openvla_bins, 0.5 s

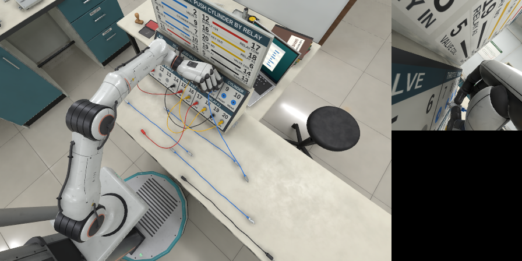R 82 -181 834, 47 65 60, 79 0 -61, 0, tips 25 53 155, 26 79 157, 9 64 89, -14 61 79, -31 60 72. Base. Camera 892, -5 -35 -93

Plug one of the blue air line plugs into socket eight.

129 126 129 128 128 128 1 128 128 128 128 128 128 128 128 128 128 128 128 128 128 128 128 128 128
